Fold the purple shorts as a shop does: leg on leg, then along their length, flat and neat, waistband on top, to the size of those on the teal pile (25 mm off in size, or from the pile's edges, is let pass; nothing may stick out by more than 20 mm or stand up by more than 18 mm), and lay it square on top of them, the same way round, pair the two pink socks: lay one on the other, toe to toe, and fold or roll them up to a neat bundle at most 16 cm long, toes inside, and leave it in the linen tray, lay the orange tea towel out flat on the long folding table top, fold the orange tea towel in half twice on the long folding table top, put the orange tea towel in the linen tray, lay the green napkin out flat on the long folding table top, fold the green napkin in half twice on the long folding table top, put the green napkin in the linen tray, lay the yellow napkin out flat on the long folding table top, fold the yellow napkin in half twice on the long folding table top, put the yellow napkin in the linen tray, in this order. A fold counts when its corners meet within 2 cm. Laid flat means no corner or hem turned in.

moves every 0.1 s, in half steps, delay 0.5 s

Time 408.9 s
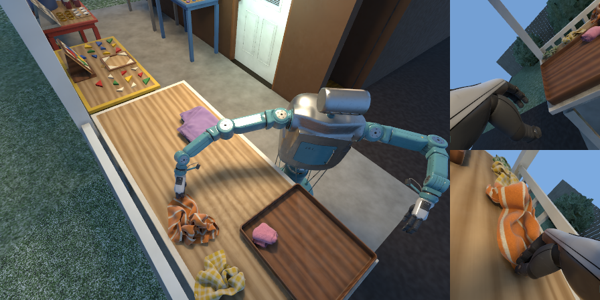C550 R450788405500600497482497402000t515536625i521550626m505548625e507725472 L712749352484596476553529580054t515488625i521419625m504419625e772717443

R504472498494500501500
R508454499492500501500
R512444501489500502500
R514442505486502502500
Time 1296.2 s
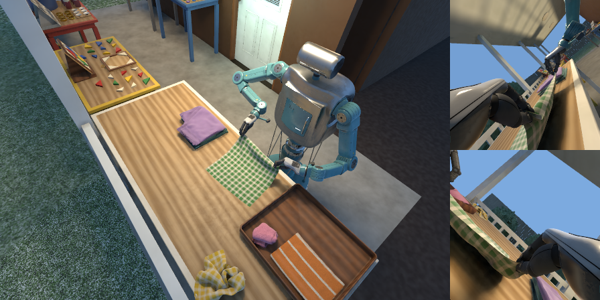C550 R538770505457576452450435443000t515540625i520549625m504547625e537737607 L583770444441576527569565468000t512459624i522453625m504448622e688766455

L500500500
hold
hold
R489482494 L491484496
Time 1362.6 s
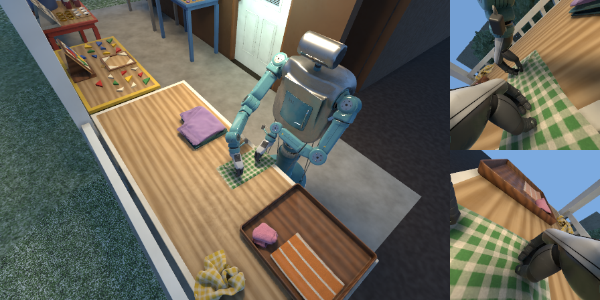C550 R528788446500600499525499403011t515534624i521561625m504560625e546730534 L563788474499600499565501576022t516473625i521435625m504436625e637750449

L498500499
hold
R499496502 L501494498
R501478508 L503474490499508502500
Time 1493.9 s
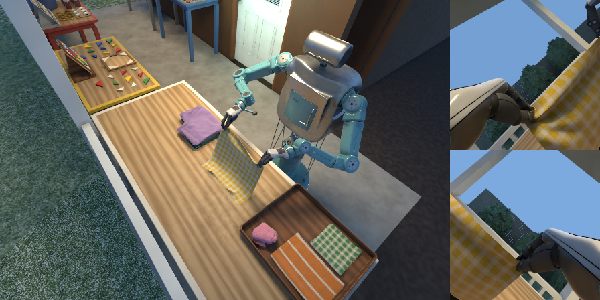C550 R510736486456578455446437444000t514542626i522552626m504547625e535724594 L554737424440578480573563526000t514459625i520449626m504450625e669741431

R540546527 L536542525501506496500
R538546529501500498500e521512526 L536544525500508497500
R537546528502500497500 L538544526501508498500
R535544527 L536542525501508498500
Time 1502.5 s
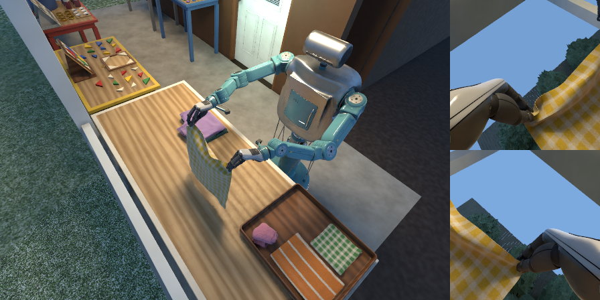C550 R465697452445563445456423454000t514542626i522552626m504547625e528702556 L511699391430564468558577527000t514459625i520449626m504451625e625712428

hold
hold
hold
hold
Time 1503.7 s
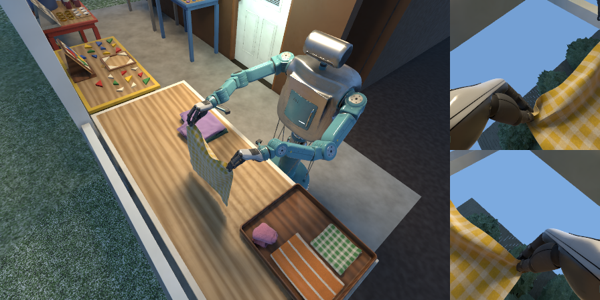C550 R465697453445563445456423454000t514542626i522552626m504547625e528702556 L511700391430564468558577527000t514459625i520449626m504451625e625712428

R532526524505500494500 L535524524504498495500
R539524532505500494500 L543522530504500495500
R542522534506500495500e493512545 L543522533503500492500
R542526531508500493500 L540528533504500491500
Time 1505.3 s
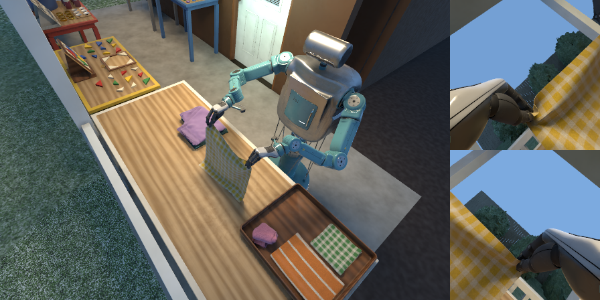C550 R489716472453575453448434447000t514542626i522552626m504547625e529715580 L536719410439575473568566530000t514459625i520449626m504450625e648732427

R535534527505500496500 L540532527504504495500
R536534525505500496500 L536532525504504495500
R538536526504500495500 L535534527502506494500
R538536529504500495500 L535534527502506494500
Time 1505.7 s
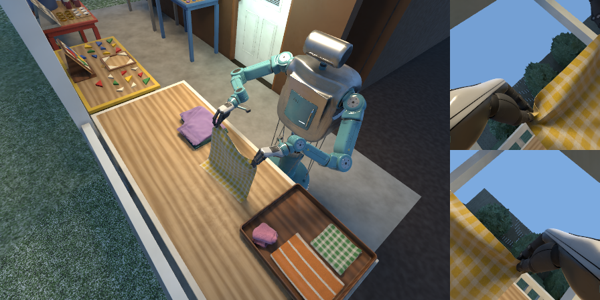C550 R498723478456578455445437445000t514542626i522552626m504547625e530718586 L543725416442578476572563530000t514459625i520449626m504450625e655735428

R538536529505500496500 L537536528502504494500
R540538527504500498500e511510526 L538538526501504496500
R542540527502500497500 L536540525501504496500
R538540529502500497500 L535538524501504496500
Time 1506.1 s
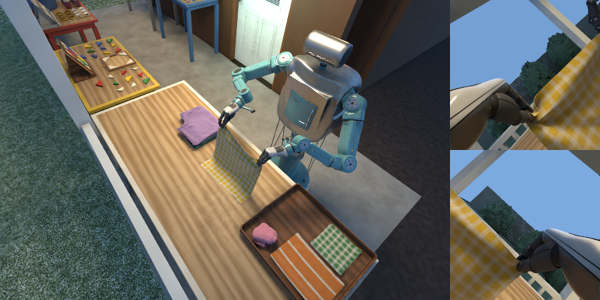C550 R505731484458580458444440443000t514542626i522552626m504547625e533721592 L551732421444580479575560528000t514459625i520449626m504450625e664738429

R535540527502500497500 L534538525502504497500
R534540525502500497500 L534540525502506497500e544500508
R534540525 L535542524501506496500
R534542525503500500500 L535542524501506498500
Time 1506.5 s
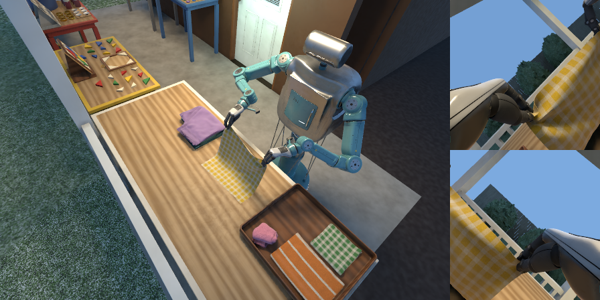C550 R514738490460582459443443441000t514542626i522552626m504547625e535723597 L559740427446582481578557526000t514459625i520449626m504450625e673741431

R532542527 L532542524500506500500
R532540524 L532542521500508500500
R529540522 L530540520500508500500
R524534518 L524532518
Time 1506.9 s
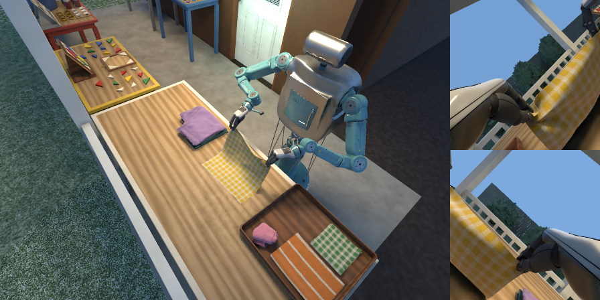C550 R522747496462583460441445441000t514542626i522552626m504547625e539727602 L566748432447584484580555524000t514458625i520449626m504450625e682741433

R518526513e507504510 L516524515501504498500
R510514507 L507514508
L502506501
L500500500
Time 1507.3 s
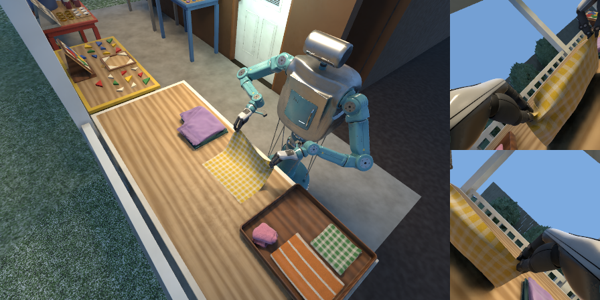C550 R528755501462584461441445440000t514542626i522552626m504547625e544730607 L573757437447584487581555520000t514458625i520449626m504450625e691742436

hold
hold
hold
R505508504 L502506501499500502500
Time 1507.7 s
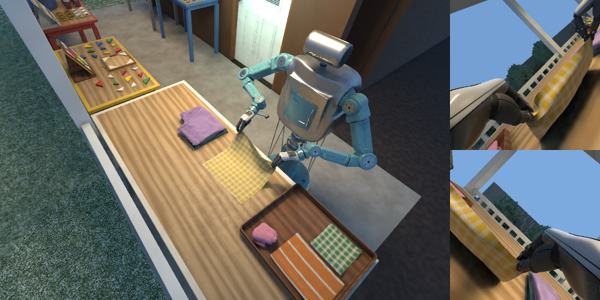C550 R531760503462584461441445440000t514542626i522552626m504547625e545731608 L576762440447584489582554518000t514458625i520449626m504450625e693742438

R510518507499500502500 L505512504498502503500
R516526512 L508520506499504504500
R521532516496500502500 L511526506499504504500
R522534517496500502500 L512530507499504504500
R520534517498500503500 L511532508498504503500
R519534514498500503500 L511534508499506504500
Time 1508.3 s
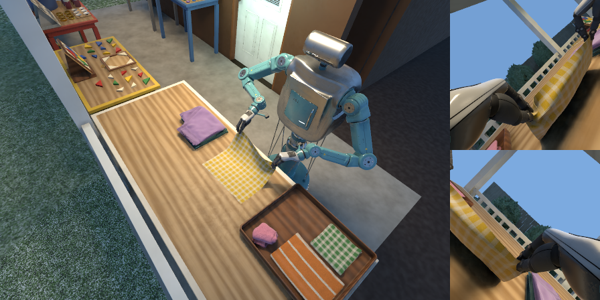C550 R532761504462584461441445440000t514542626i522552626m504547625e546731609 L576762440447584488582555518000t514458625i520449626m504450625e694742439

R521536516496500505500 L511532508499506504500
R521536516495500504500 L514534508499504504500
R519536514495500504500 L513536510500504507500
R518536513496500505500e516510505 L514536511500506507500
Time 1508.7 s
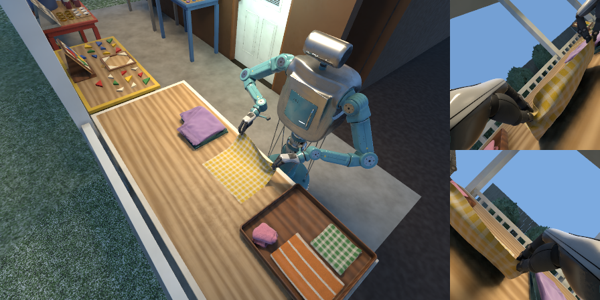C550 R536767507460582459442443441000t514542626i522552626m504547625e550734612 L579768441444582489580557515000t514459625i520449626m504450625e698743442

R518536513495500506500 L514536511498506506500
R516536512 L516536509498506506500
R514538511496500502500 L513536510499506504500
R512532507 L510528507500504503500
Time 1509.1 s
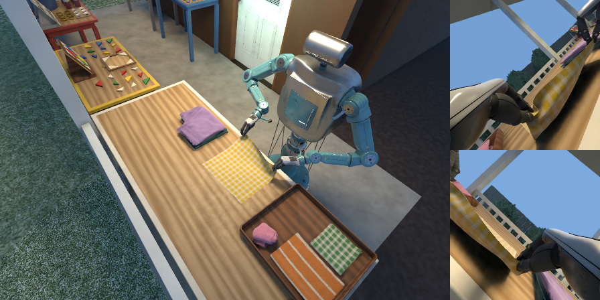C550 R540774510458580457444440443000t514542626i522552626m504547625e555736614 L581775443440580491579560512000t514459625i520449626m504450625e701745447

R509524504 L503518502
L502510501
hold
hold
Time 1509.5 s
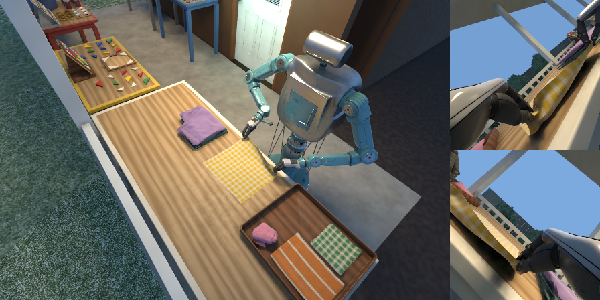C550 R544782512455577455446436445000t514542626i522552626m504547625e559739615 L584782445436577493576564508000t514459625i520449626m504450625e703746453

R500500500
hold
hold
L501498498t502486495i500509496m501502498
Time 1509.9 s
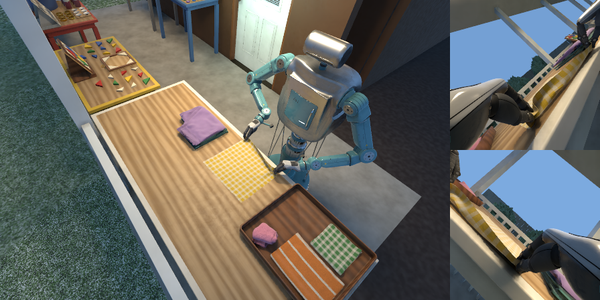C550 R545786513455576454446436446000t514542626i522552626m504547625e560740615 L585785446435576494576565507000t514459625i520449626m504450625e703747454

L501496498t502497498i501500499m500495500
L503494500t501509499i501487501m500488500
L503494500t501514500i500484501m500486501
L503494500t501514500i499487499m500489501
L501494498t500507500i499496499
L500496500i500500499m500499500
hold
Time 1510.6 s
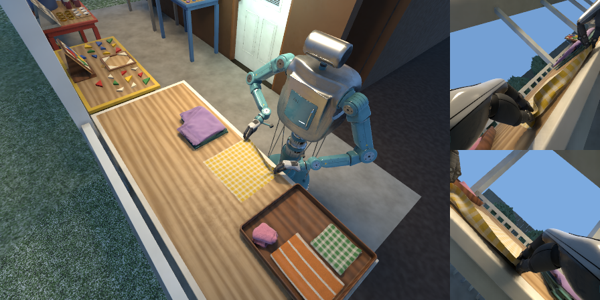C550 R545786513455577454446436446000t514542626i522552626m504547625e560740615 L585785446436576494576565507000t514459624i522445626m504445625e704747454

hold
hold
hold
L507500498
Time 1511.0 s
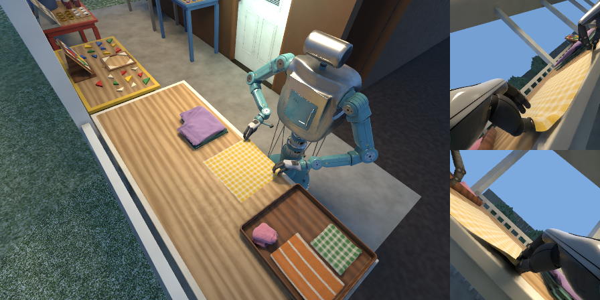C550 R545786513455577454446436446000t514542626i522552626m504547625e560740615 L585784446436576494576565507023t515472624i521434625m504434626e704746453

L515500494
L524498491
L530498487
L531496488
L532496491
L532494491
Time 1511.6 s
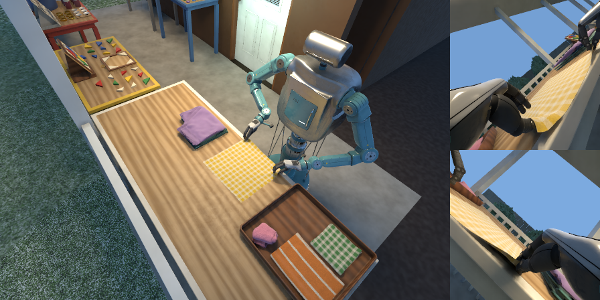C550 R545786513455577454446436446000t514542626i522552626m504547625e560740615 L587784445436576494576565507022t515472624i521435625m504435625e705746453

L532492491
L525494494
L518496496
hold
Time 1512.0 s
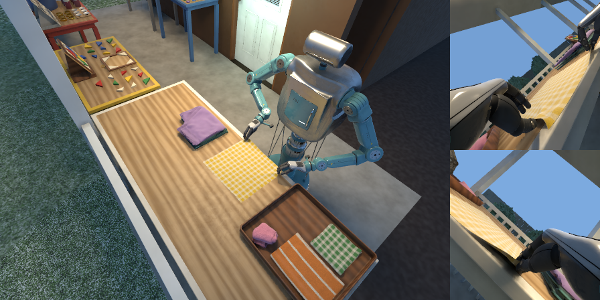C550 R545786513455577454446436446000t514542626i522552626m504547625e560740615 L593783443436576494576565507022t515472624i521435625m504435625e711742453

hold
hold
hold
hold
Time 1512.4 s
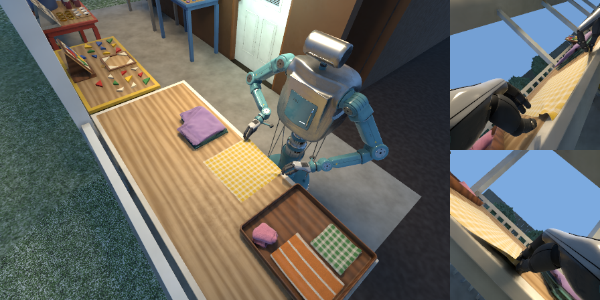C550 R545786513455577454446436446000t514542626i522552626m504547625e560740615 L598782442436576494576565507022t515472624i521435625m504435625e715739454

R500498500t502517494i498489496m501496498
R500496500t501505498i499499499m500505500
R499494502t501491499i499510500m500514501
R499494502t501487499i499509499m500514500
R500494500t502486498i499514498m500514499
R500492500t500492499i500509499m500507499
Rt500497500i500505500m500503500
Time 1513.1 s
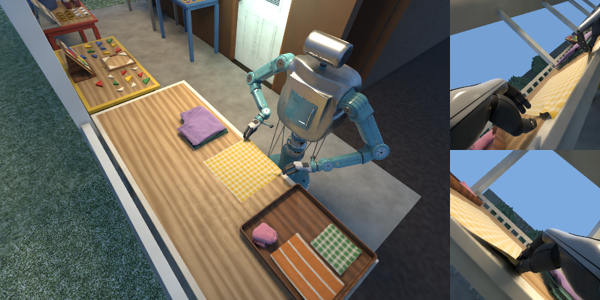C550 R545786513455577454446436446000t514542626i522552626m504548625e560740615 L599781442436576494576565507022t515472624i521435625m504435625e715739454

hold
hold
Ri500499500
hold
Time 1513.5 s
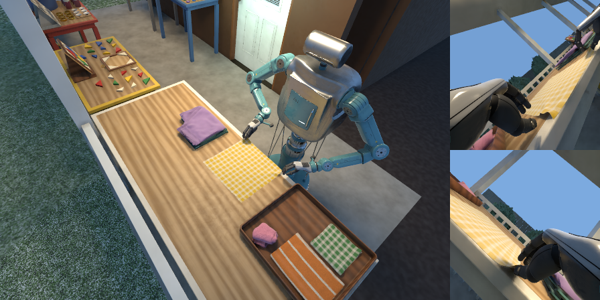C550 R545785513455577454446436446019t515529624i521563625m504564625e560739615 L599781442436576494576565507022t515472624i521435625m504435625e715739454

hold
R501500508
R502500517
R505500526
R508500533
R506494535
R506488532
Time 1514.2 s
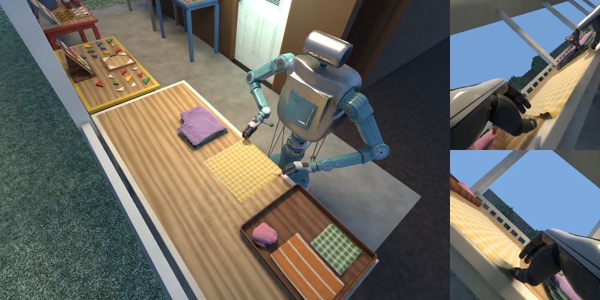C550 R545784513455577454446436446023t515528624i521565625m504565625e560739616 L599781442436576494576565507022t515472624i521435625m504435625e715739454

R504486525
R502490517
R501494508
R500498503
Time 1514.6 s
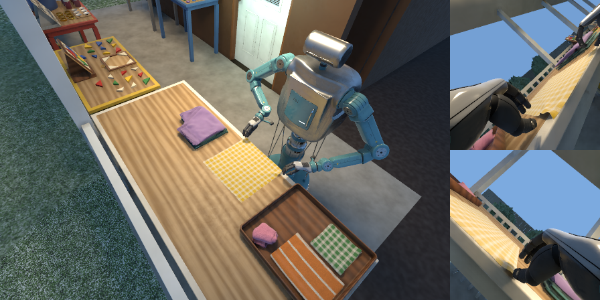C550 R546784519455577454446436446023t515528624i521565625m504565625e560735621 L599781442436576494576565507022t515472624i521435625m504435625e715739454

hold
hold
hold
hold
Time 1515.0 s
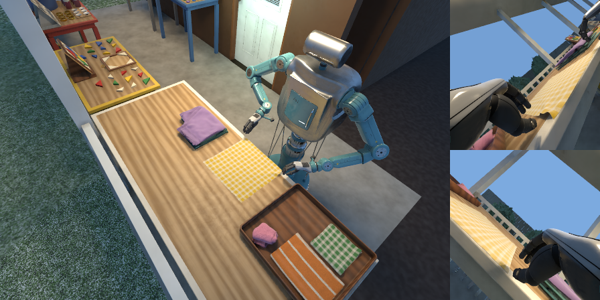C550 R547781524455577454446436446023t515528624i521565625m504565625e560732624 L599781442436576494576565507022t515472624i521435625m504435625e715739454

hold
L488496499500494497500
L476492499502486491500
L460492500502480487500
L453494499504478485500
L449500504503486490500e450532497
L451504505501494496500
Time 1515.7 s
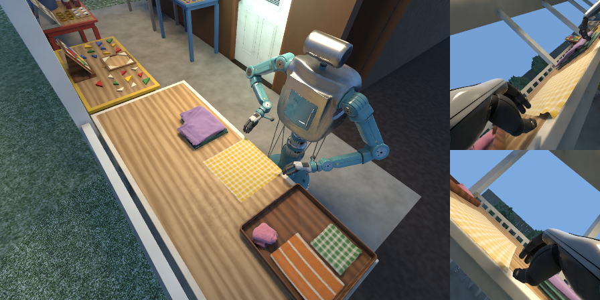C550 R547781524455577454446436446023t515528624i521565625m504565625e560732624 L598781441436577493576564508022t515472624i521435625m504435625e715739454

L461508505
L472508504
L485504504
hold
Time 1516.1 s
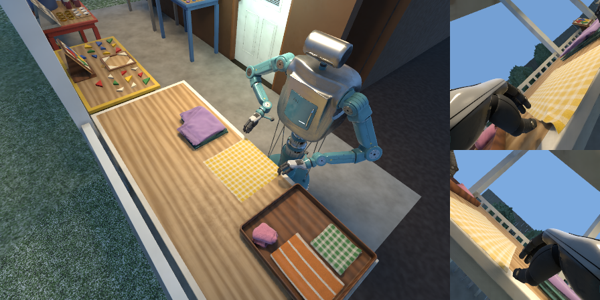C550 R547781524455577454446436446023t515528624i521565625m504565625e560732624 L589780442445582487580557520022t515472624i521435625m504435625e707745455

hold
hold
hold
hold
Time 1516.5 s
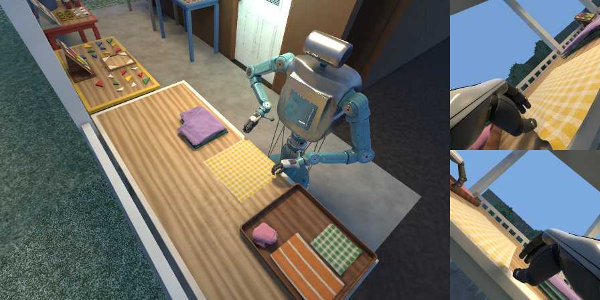C550 R547781524455577454446436446023t515528624i521565625m504565625e560732624 L583782442445582486580557520022t515472624i521435625m504435625e700749455

L503502500
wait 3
L500502500
L500506503
L502510504
L502512504
L502512504
L504510505
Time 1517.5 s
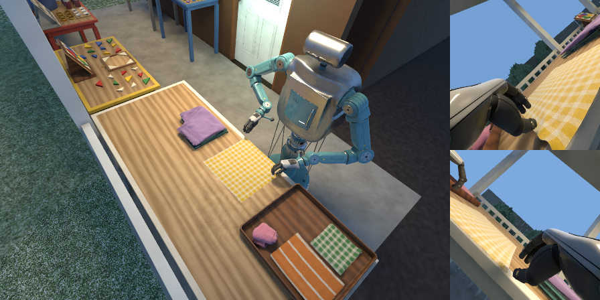C550 R547781524455577454446436446023t515528624i521565625m504565625e560732624 L583782442445582486580557520022t515472624i521435625m504435625e701749455

L505506506500502500500
L508504506
L510504507
L511502508
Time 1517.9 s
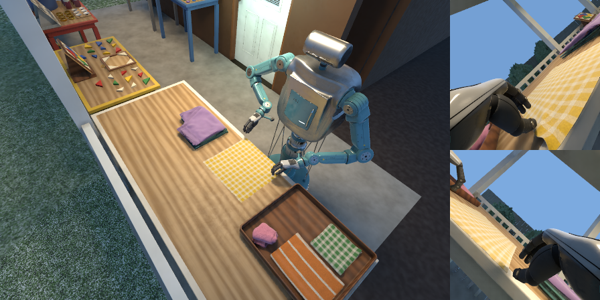C550 R547781524455577454446436446023t515528624i521565625m504565625e560732624 L583784443445582486580557520022t515472624i521435625m504435625e701750457

L511500508
L510498507
L510498507
L510500507
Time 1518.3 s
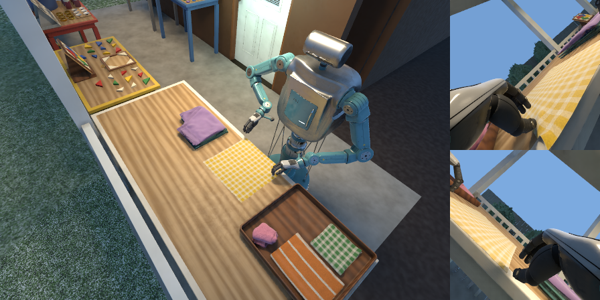C550 R547781524455577454446436446023t515528624i521565625m504565625e560732624 L585785444445582487580557519022t515472624i521435625m504435625e702749458

L510500507
L510500507
L510500507
L511500506
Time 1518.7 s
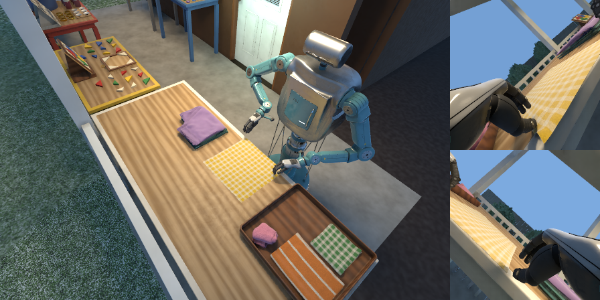C550 R547781524455577454446436446023t515528624i521565625m504565625e560732624 L587785446445582487580557519022t515472624i521435625m504435625e704749460

L511500506
L511500506
L511500506
L511498506
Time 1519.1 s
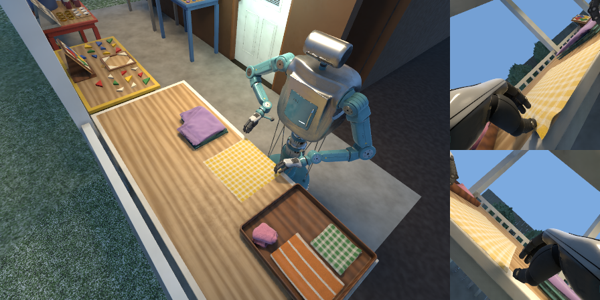C550 R547781524455577454446436446023t515528624i521565625m504565625e560732624 L589785447445582487580557520022t515472624i521435625m504435625e706748462

L509498504
L509496504
L511496506
L511494506
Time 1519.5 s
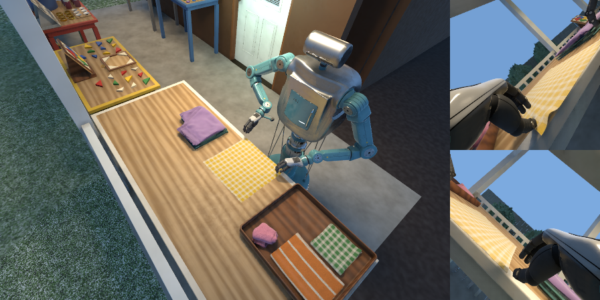C550 R547781524455577454446436446023t515528624i521565625m504565625e560732624 L591785449445582487580557519022t515472624i521435625m504435625e708748463

L509494504
L508492503
L509492502
L509492502
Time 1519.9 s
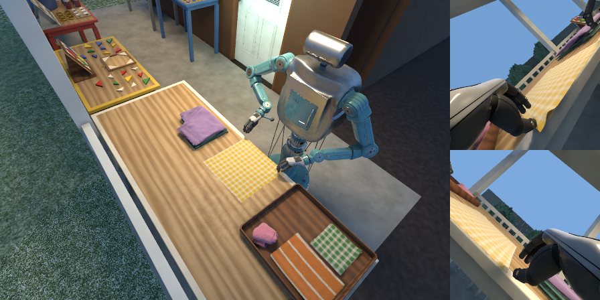C550 R547781524455577454446436446023t515528624i521565625m504565625e560732624 L593785450445582487580557519022t515472624i521435625m504435625e711747464

L506490502
L505490504
L505490504
L504492501
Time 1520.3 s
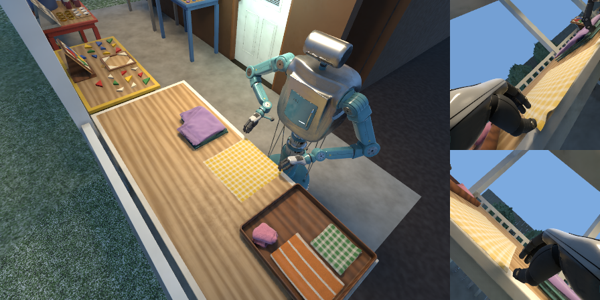C550 R547781524455577454446436446023t515528624i521565625m504565625e560732624 L595783451445582487580557519022t515472624i521435625m504435625e712746465

L503494500
hold
hold
hold
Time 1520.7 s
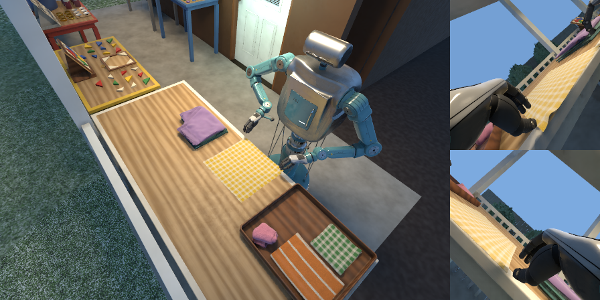C550 R547781524455577454446436446023t515528624i521565625m504565625e560732624 L597781451445582487580557520022t515472624i521435625m504435625e714744465

B494500500
B481499500
B466499500
L504496505 B456498500
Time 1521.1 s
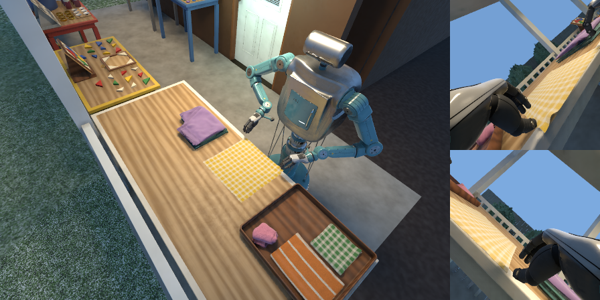C550 R547781524455577454446436446023t515528624i521565625m504565625e560732624 L597780451445582487580557520022t515472624i521435625m504435625e714744464

B455498500
B463499500
B478499500
hold
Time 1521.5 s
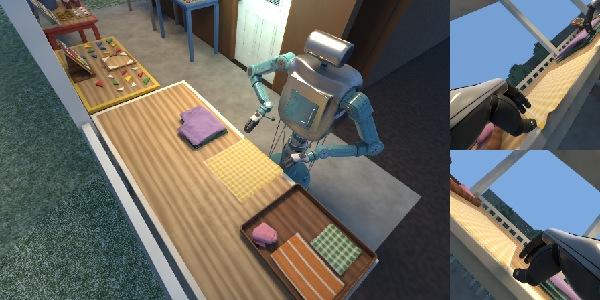C550 R552781529455577454446436445023t515528624i521565625m504565625e565732628 L602780456445583487580556520022t515472624i521435625m504435625e720744469

hold
hold
hold
hold
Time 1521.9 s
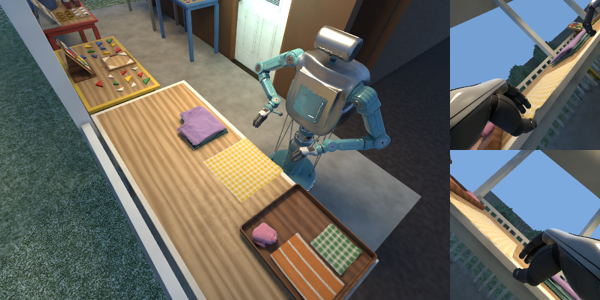C550 R566781539455576454446435446023t515528624i521565625m504565625e578732639 L616780466445582486580557519022t515472624i521435625m504435625e733744479

hold
hold
R490490483506500495500 L487492490501498496500
R479480462511500488500 L472484481503494490500
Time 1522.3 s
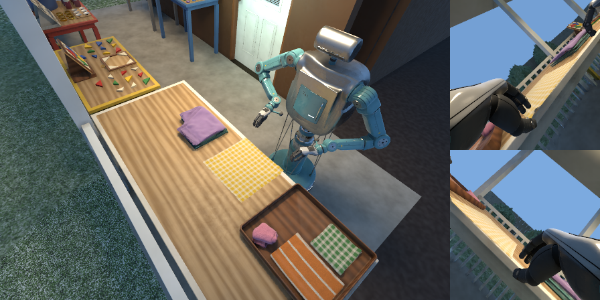C550 R565781539455577454446436446023t515528624i521565625m504565625e577732638 L615780466445582487580557520022t515472624i521435625m504435625e732744479

R466472439518500483500 L454478471505492484500
R456470429521500478500 L445476463507490480500
R451474425524500478500e447504427 L438480463507488478500
R449484429525500476500 L435488463508488476500
